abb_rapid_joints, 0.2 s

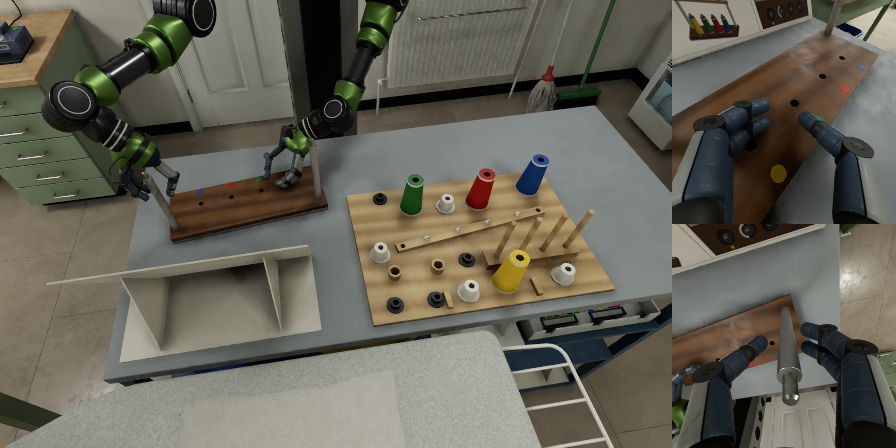R joints 37 29 64 37 -108 72, 541 -492 165, 0 -1 -100, -21 -98 1, 36, tips 0 -27 145, 12 26 146, -12 26 147. L joints -42 13 47 87 -46 -1, 447 -237 44, 56 -66 -50, -76 -65 0, 31, tips 0 24 145, 12 -23 147, -12 -23 147. Torso joints 837. Base. Camera 1207 -209 813, -59 10 -80, 21 98 -4
T_ROB_R: MoveAbsJ [37.1,28.7,64.5,37.5,-107.8,72.0], vmax, fine, tool0;
T_ROB_R: g_MoveTo 35.7;
T_ROB_R: Set_thumb [0.0,-26.8,145.3];
T_ROB_R: Set_index [11.5,25.9,146.5];
T_ROB_R: Set_middle [-11.5,26.2,146.8];
T_ROB_L: MoveAbsJ [-41.9,12.8,46.8,86.8,-46.5,-1.1], vmax, fine, tool0;
T_ROB_L: g_MoveTo 30.6;
T_ROB_L: Set_thumb [0.0,24.4,145.2];
T_ROB_L: Set_index [11.5,-23.4,146.5];
T_ROB_L: Set_middle [-11.5,-23.2,146.7];
Set_torso [837.5];
Set_base [0.0,0.0,0.0];

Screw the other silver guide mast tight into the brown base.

T_ROB_R: MoveAbsJ [36.8,30.8,61.1,35.6,-111.5,65.5], vmax, fine, tool0;
T_ROB_R: g_MoveTo 36.5;
T_ROB_R: Set_thumb [0.0,-27.1,145.3];
T_ROB_R: Set_index [11.5,26.1,146.5];
T_ROB_R: Set_middle [-11.5,26.1,146.8];
T_ROB_L: MoveAbsJ [-41.7,13.1,45.7,87.3,-46.8,-1.6], vmax, fine, tool0;
T_ROB_L: g_MoveTo 33.9;
T_ROB_L: Set_thumb [0.0,24.6,145.2];
T_ROB_L: Set_index [11.5,-23.3,146.6];
T_ROB_L: Set_middle [-11.5,-29.4,148.6];
Set_base [-0.1,-0.1,0.0];
